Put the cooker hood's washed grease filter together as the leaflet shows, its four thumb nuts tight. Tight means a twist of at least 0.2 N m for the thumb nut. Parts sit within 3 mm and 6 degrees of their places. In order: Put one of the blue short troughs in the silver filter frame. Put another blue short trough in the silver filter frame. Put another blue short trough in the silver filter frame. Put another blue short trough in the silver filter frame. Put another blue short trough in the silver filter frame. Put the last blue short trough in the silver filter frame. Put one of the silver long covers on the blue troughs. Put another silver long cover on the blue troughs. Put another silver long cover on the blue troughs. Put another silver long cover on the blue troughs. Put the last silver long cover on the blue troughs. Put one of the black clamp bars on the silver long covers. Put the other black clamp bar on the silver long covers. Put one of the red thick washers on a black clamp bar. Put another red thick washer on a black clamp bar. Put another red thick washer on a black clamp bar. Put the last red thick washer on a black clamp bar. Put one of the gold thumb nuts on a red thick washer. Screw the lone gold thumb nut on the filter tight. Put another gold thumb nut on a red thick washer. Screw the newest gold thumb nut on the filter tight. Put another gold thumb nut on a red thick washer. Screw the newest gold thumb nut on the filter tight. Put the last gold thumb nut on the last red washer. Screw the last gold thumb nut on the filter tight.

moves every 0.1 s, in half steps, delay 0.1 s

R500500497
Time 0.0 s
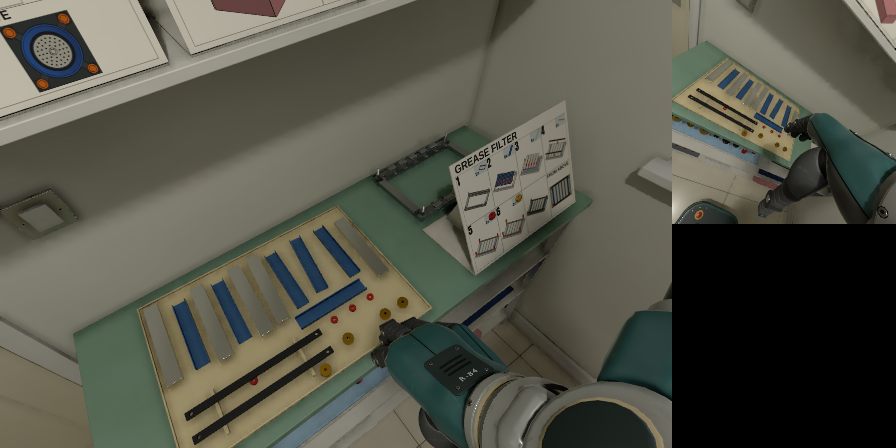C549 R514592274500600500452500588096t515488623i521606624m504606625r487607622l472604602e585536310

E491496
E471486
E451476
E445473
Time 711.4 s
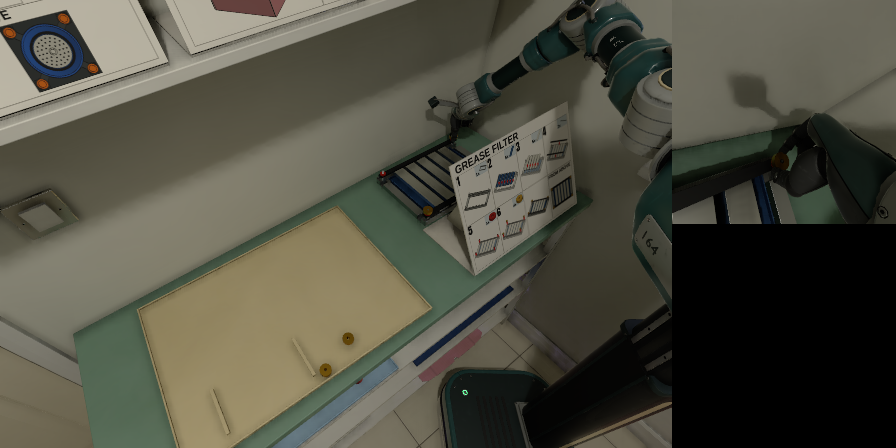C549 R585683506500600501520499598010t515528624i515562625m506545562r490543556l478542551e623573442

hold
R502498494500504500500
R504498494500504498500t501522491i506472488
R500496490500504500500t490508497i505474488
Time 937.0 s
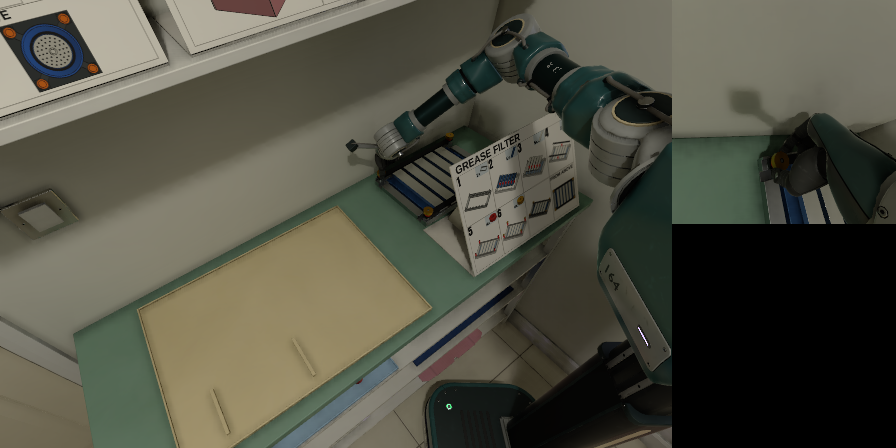C549 R521683462500600500503500600010t514529624i515562625m507545563r490543556l478542551e584580431

R502498498500516500500
R502498498500514500500
R502498498500514500500t508532487i506471487
R502500496500514500500
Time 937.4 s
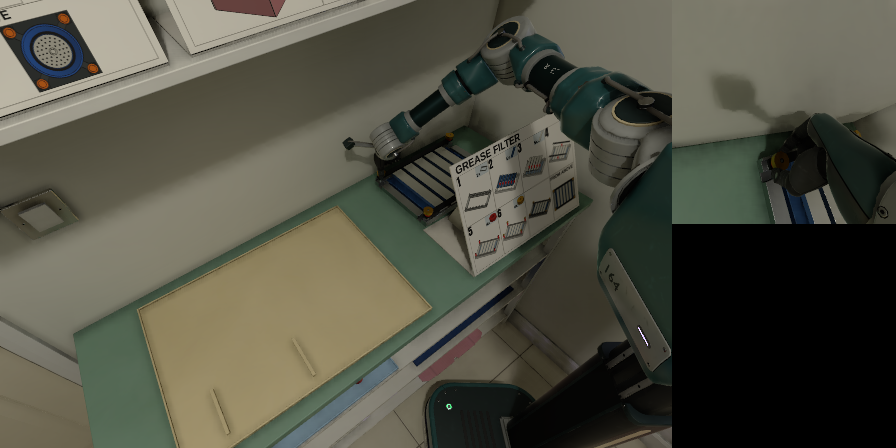C549 R521683463500600500514500599010t514529624i515562625m507545563r490543556l478542551e582580430

R502500498500516500500
R500498498500516500500
R500498498500514500500
R500500496500514500500
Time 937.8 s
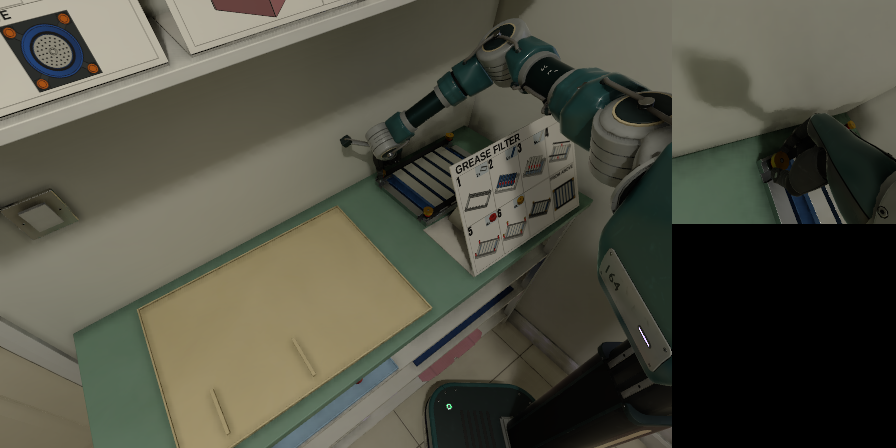C549 R521683462500600500524500597010t514529624i515562625m507545563r490543556l478542551e580581430

R502498496500510500500
hold
R502500498500502500500
hold
Rt508529489i505474489
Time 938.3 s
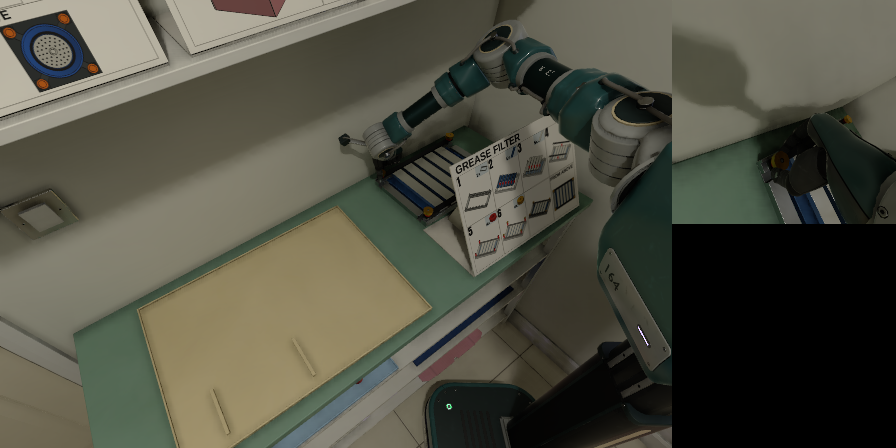C549 R521683462500600500530500596010t514529624i515562625m507545563r490543556l478542551e578582430

Rt504513496i502488496
Rt500499500i500501500
Rt500499500
Rt500498500i500501500
Rt501498500i500501500
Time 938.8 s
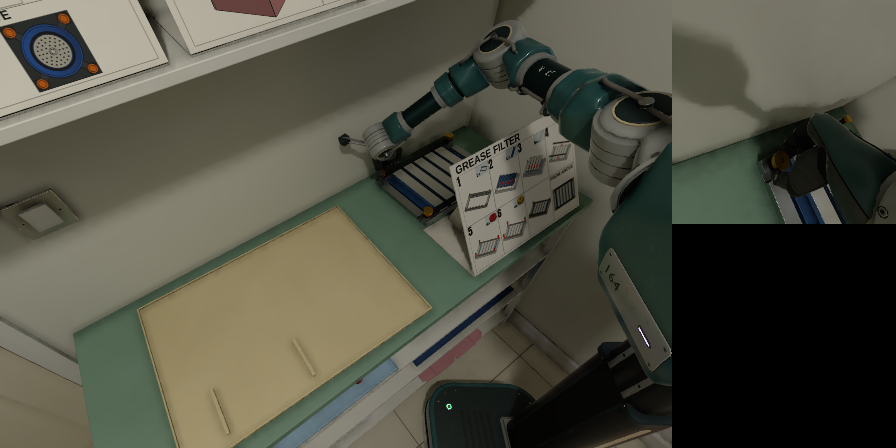C549 R521683462500600500530500595013t514527624i515565626m507545563r490543556l478542551e578582430

R502498496t501497500i500503500
Rt501494500i500508500m500499505r500498504l500498504
Rt501496500i500507500m500498507r500499504l500499503
Rt500498500i500504500m500499509r500498507l501498506
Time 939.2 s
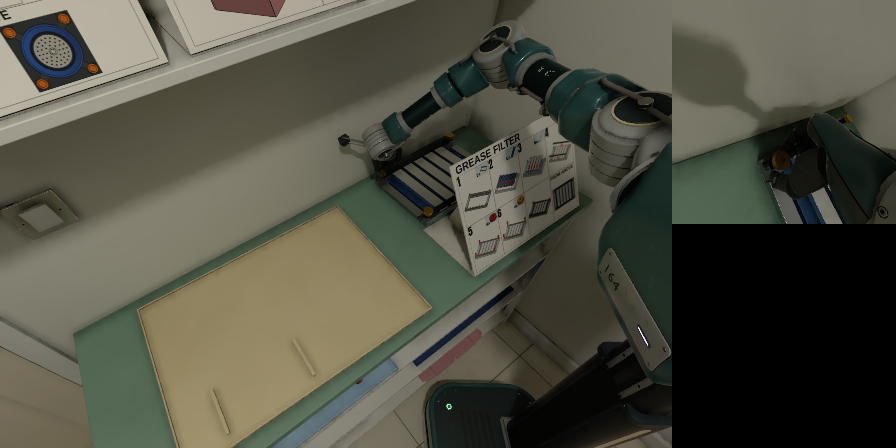C549 R521683462500600500530500595020t515522624i515570626m507544565r490542558l478541553e578582430

Rl500500503
R502498500500498500500m500501504r500500504l500500503
R502498500500494500500r500500502l500500502
R502498498500490500500r500500502
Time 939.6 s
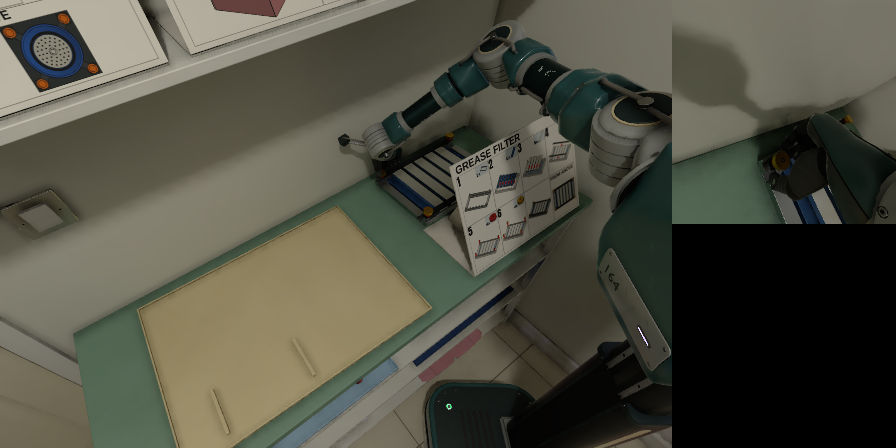C549 R521683462500600499529500596021t515521624i515572626m507543573r490541564l478540557e578582430

R504498496502488500500m499500501
R504498498502492500500r500500501l501500501
hold
Rr500500501
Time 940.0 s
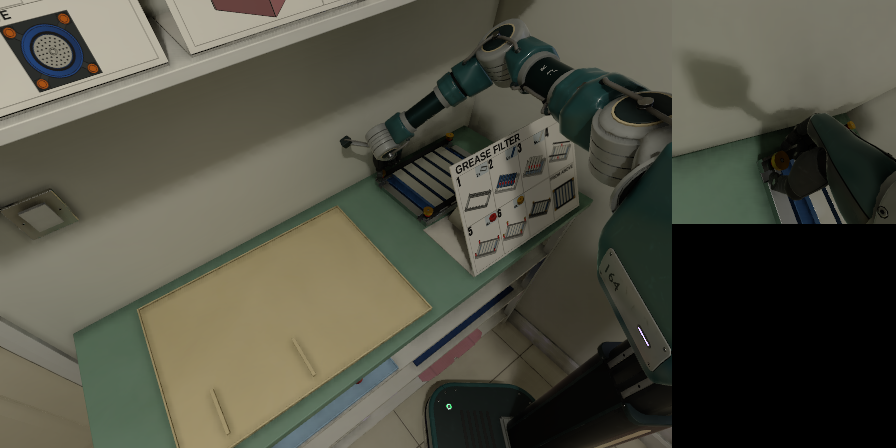C549 R521683462500600500523500597021t515521624i515572626m506543574r490541565l479540559e580581430

Rl500499501
hold
R502498498500494500500
R502498498500486500500
R504498498500476500500
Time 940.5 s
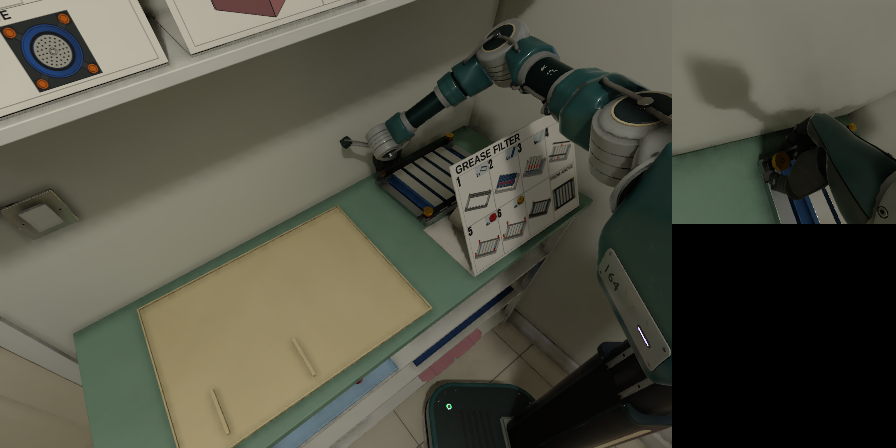C549 R521683463500600500520500598021t515521624i515572626m506543574r490540566l479539560e580581430

R504498496500468500500
R504496498500464502500
R502498496500462502500
R502498498500460500500
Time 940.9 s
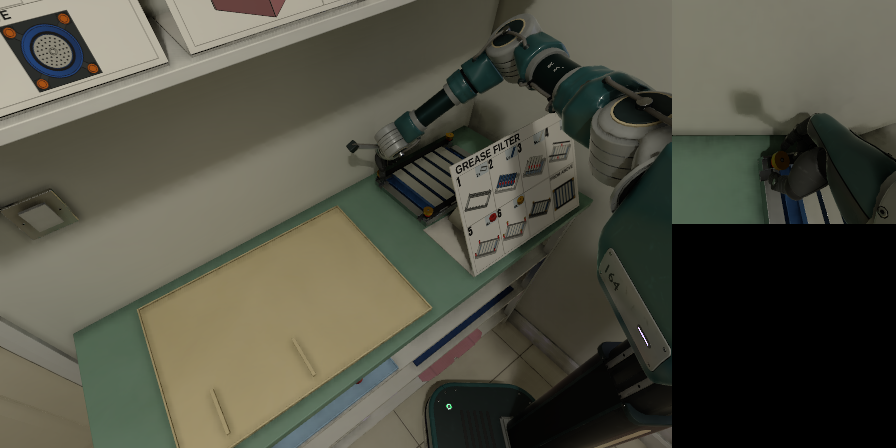C549 R521683462500600500496500600021t515521624i515572626m506543574r490540566l479539560e584580431

R502498498500460500500
R502498498500460500500
R502498496500460500500
R502498498500462502500
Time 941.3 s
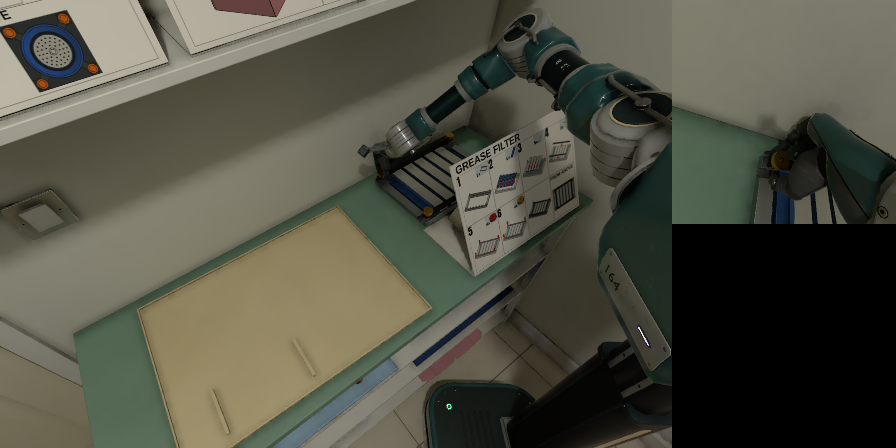C549 R521683462501600500467500594021t515521624i515572626m506543574r490540566l479539560e590578431

R502498498500462502500
R504498498500460500500
R504498498500460500500
R504496500500466502500
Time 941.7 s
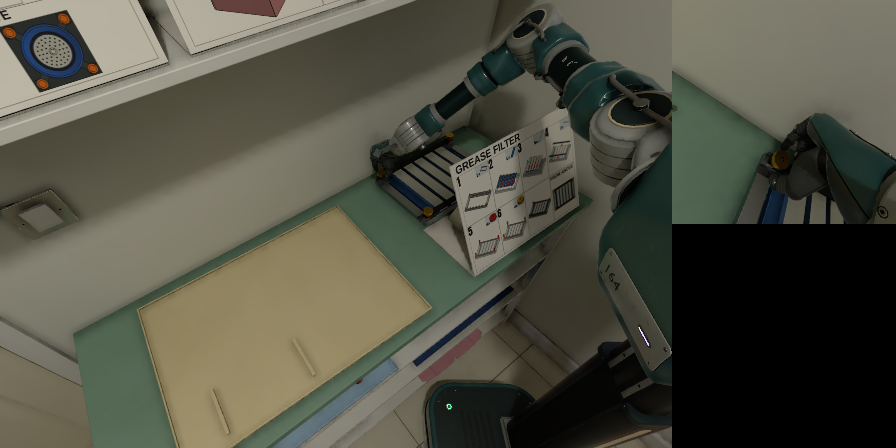C549 R521683462501600500441500581021t515521624i515572626m506543574r490540566l479539560e594576431

R502496498500472502500
R500498498500480500500
R502498498500488500500
R502498498500494500500
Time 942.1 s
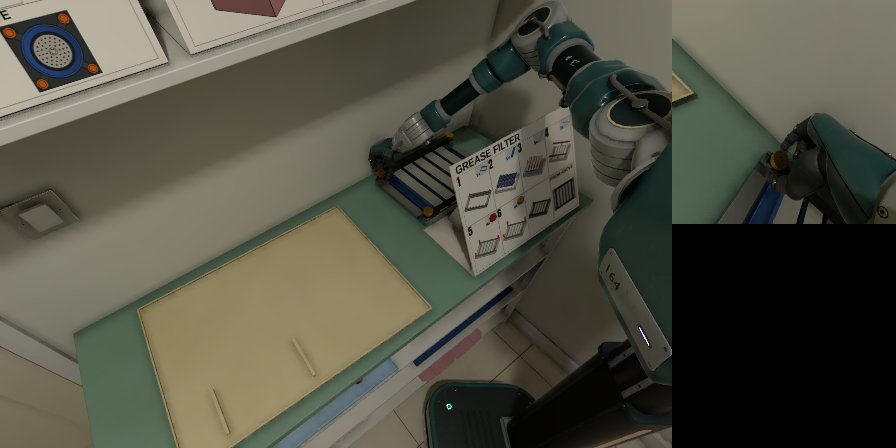C549 R521683463500600500427500568021t515521624i515572626m506543574r490540566l479539560e596575431

hold
hold
R502500496t500501500i500498500
R500500494t500505500i500494500
hold
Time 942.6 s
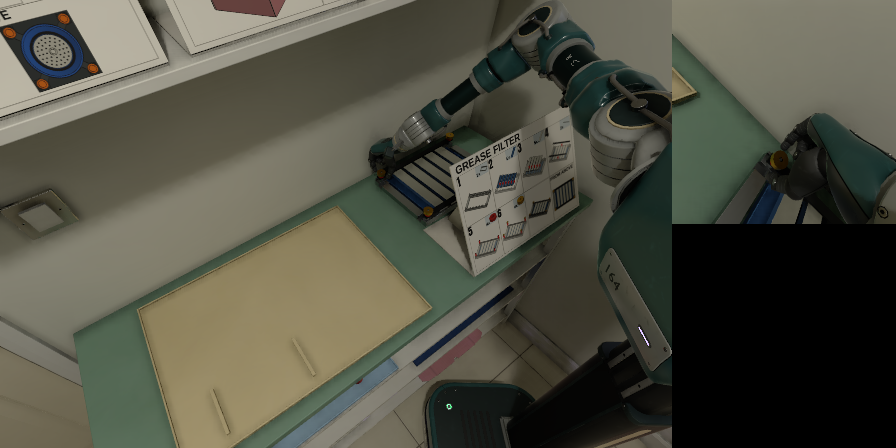C549 R521683462500600500426500567021t515522624i515572626m506543574r490540566l479539560e596575431

Rt500505500i500494500
Rt500504500i500494500
Rt500504500i500494500
Rt500501500i500498499
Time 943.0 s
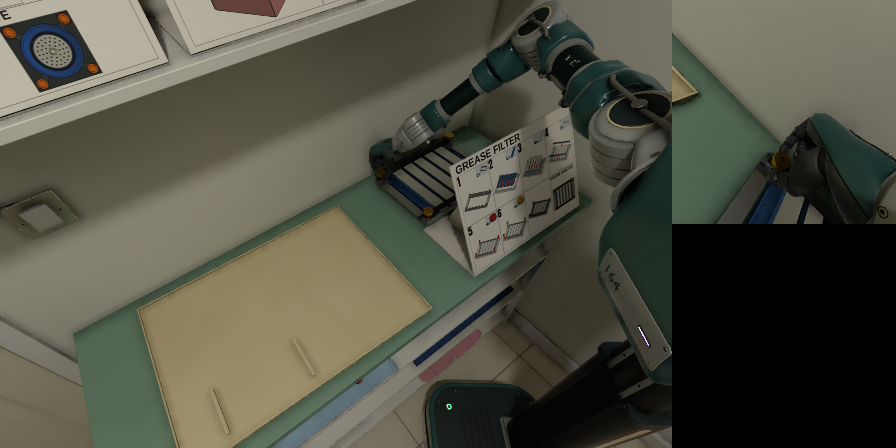C549 R521683462500600500426500567012t515527624i515566626m506543574r490540566l479539560e596575431

Rt501511497i502487496m500500499r500500499l500501499
Rt502522493i504476491m500500497r500500497l501500497
Rt503530488i505469486
Rm500500497r500500497l501500497
Rt503530488i505469486m500500497r500500497l501500497
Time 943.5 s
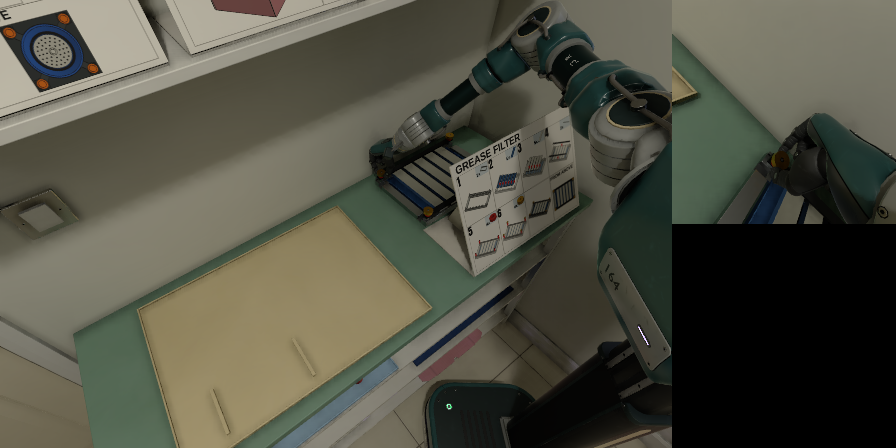C549 R521683462500600500426500567009t516529624i516563626m506544572r490540564l479539558e596575431

Rm500500497
Rm500500497r500500497l500500498
R502498498500502500500
R502498498500508500500m500500497r500501497l500500498
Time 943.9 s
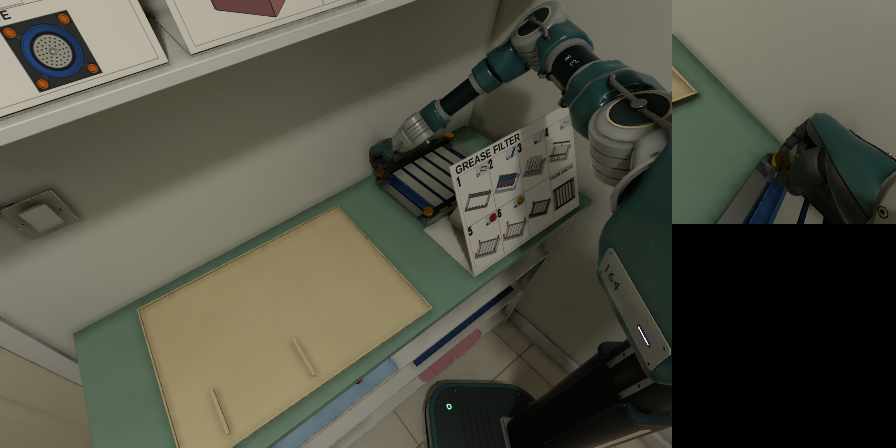C549 R521683462500600500426500567009t515530624i515563625m506544568r490540560l479539554e596575431

R502498498500512500500
R502498498500514502500m500500497r500501497l500501498
R502498498500514500500
R502498498500514500500m500501498r500501498
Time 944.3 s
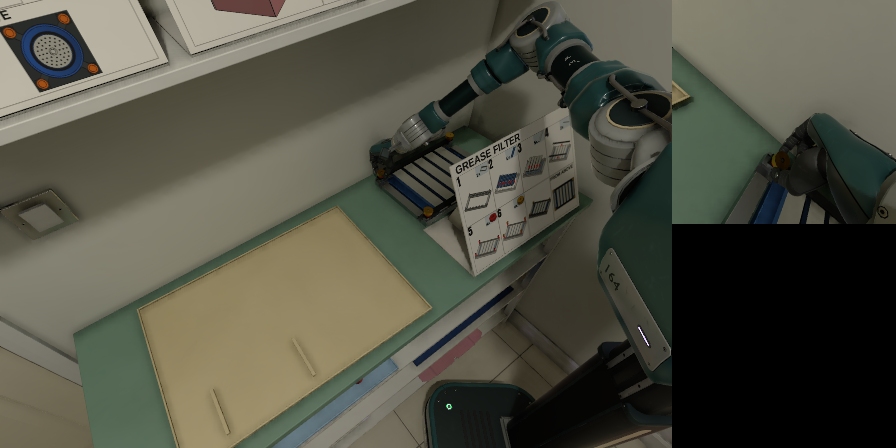C549 R521683462500600500432500573009t514529624i515563625m506544565r490541557l479540552e595575431

R502498498500514500500
R502498498500514500500r500502499l500501499
R504498498500516500500
R504498498500516500500
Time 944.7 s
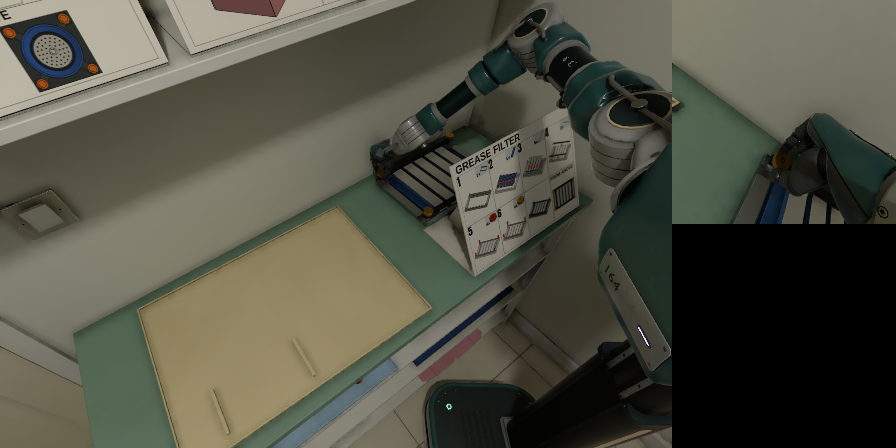C549 R521683462500600500440500580009t512529624i515563625m506545563r490543556l478541551e594576431

R504498498500514500500
R504498498502514500500
R504498498502514500500t509530488i506470487l500501500
R504498498500514500500
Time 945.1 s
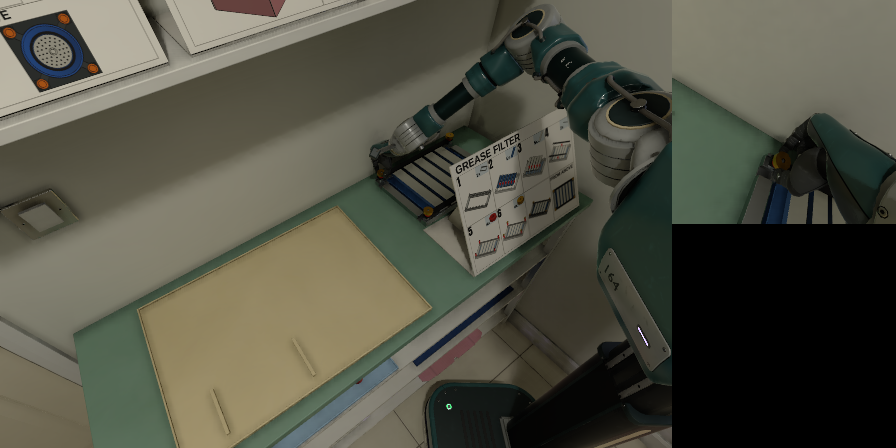C549 R521683462500600500449500586009t510530624i515563625m506545563r490543556l478541551e593576431

R504498498500516500500
R504498498500516500500
R504498498500512498500t511530488
R504498498500508498500
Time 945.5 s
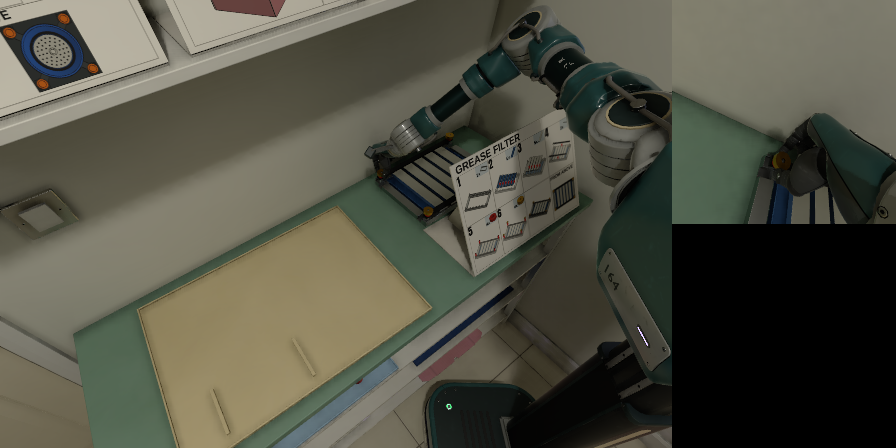C549 R521683462500600500458500591009t511530624i515563625m506545563r490543556l478542551e592577431

R506498498500506500500
R504498498500506500500
R504498498500506500500
R504498496500506500500
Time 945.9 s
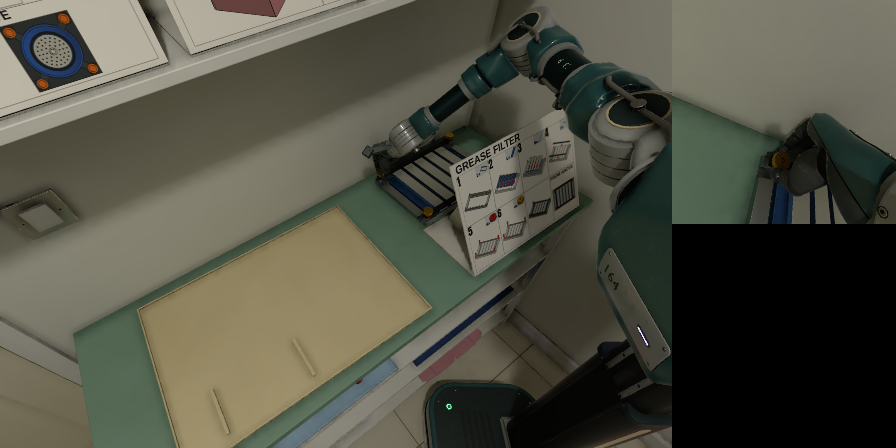C549 R521683462500600500462500592009t513529624i515563625m506545563r490543556l478542551e591577431

R504498496500506500500
R504498496500506500500
R504498496500506500500
R504498496500506500500
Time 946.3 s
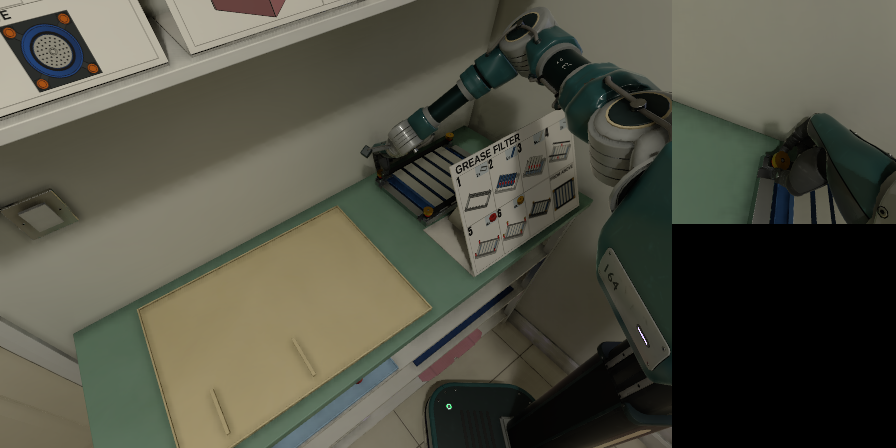C549 R521683462500600500465500594009t513530624i515563625m506545563r490543556l478542551e591577431

R504498496500506500500
hold
R502498496500506500500t510530487i506471487
R502498498500512500500
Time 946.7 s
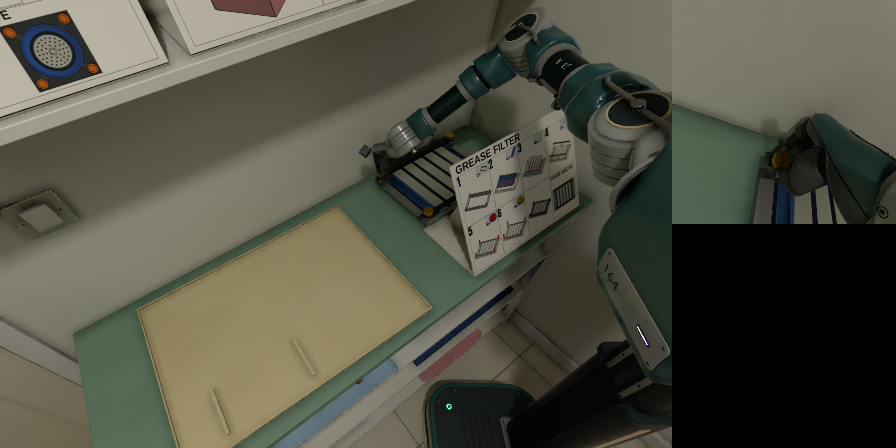C549 R521683462500600500468500595009t513530624i515563625m506545563r490543556l478542551e591578431

R502498496500514500500
R502498496500516500500
R502498496500516500500
R502498496500514500500
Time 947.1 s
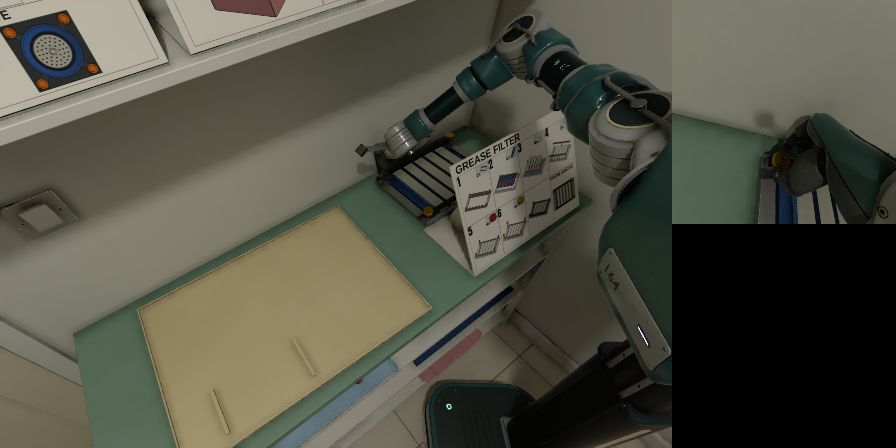C549 R521683462500600500478500598009t514530624i515563625m506545563r490543556l478542551e589578431

R502496498500514500500
R502496498500516500500
R502498496500516500500e482500500
R502498496500514500500
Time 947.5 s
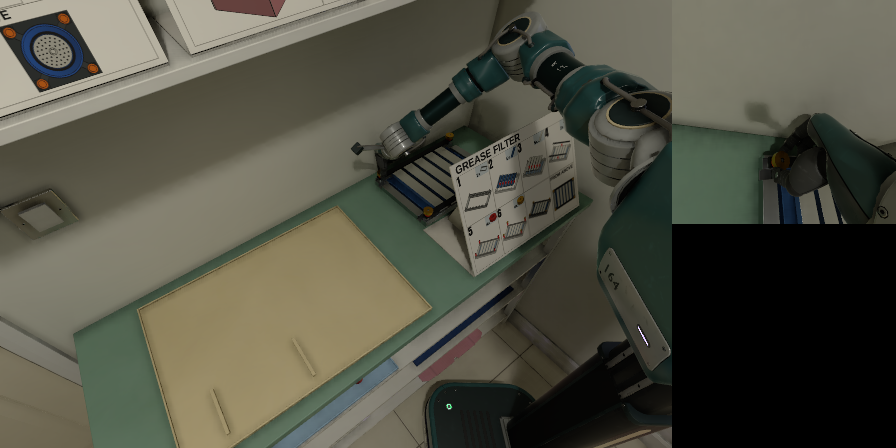C549 R521683462500600500488500599009t514530624i515563625m506545563r490543556l478542551e587579431

R502496496500514500500
R502496496500516500500
R502498498500516500500
R502498498500514500500
